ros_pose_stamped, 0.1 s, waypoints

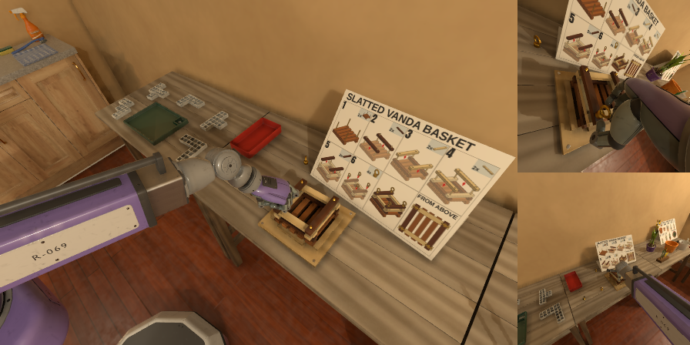R 608 -269 880, -2 0 -100, 59 -81 -1, 17, tips 17 23 104, 17 73 106, 7 36 87, -9 31 78, -18 33 70. Base. Camera 262 -527 1485, 51 45 -73, 54 -83 -14
pose: {position: {x: 0.6078, y: -0.2690, z: 0.8805}, orientation: {x: -0.951, y: -0.308, z: 0.007, w: 0.004}}
gripper: {position: 0.0166}
thumb: {thumb_x: 0.0167, thumb_y: 0.0229, thumb_z: 0.1043}
index: {index_x: 0.0172, index_y: 0.0728, index_z: 0.1057}
middle: {middle_x: 0.0066, middle_y: 0.0362, middle_z: 0.0867}
ring: {ring_x: -0.0087, ring_y: 0.0312, ring_z: 0.0783}
little: {little_x: -0.0184, little_y: 0.0326, little_z: 0.0700}
base: {forward: 0.0000, left: 0.0000, turn_left: 0.000}

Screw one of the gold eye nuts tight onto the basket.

pose: {position: {x: 0.6090, y: -0.2701, z: 0.8819}, orientation: {x: -0.867, y: -0.499, z: 0.002, w: 0.003}}
gripper: {position: 0.0168}
thumb: {thumb_x: 0.0167, thumb_y: 0.0225, thumb_z: 0.1041}
index: {index_x: 0.0172, index_y: 0.0724, index_z: 0.1050}
middle: {middle_x: 0.0065, middle_y: 0.0358, middle_z: 0.0868}
ring: {ring_x: -0.0087, ring_y: 0.0311, ring_z: 0.0781}
little: {little_x: -0.0183, little_y: 0.0327, little_z: 0.0707}
base: {forward: -0.0004, left: 0.0001, turn_left: 0.000}
